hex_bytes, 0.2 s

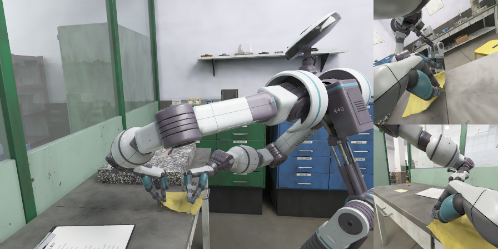R -2 502 1002, -26 72 -64, -89 -44 -14, 0, tips 21 51 153, 25 65 155, 9 56 79. L -123 505 1023, 29 95 -10, -96 29 -2, 0, tips 23 -46 154, 26 -65 155, 9 -56 79. Camera 1401, -1 19 98, 100 4 0

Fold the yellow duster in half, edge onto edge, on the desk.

8068097F57FE7F7808FFF8008008008008008008008008008028037F5800800800FF9800800800800800800800800800
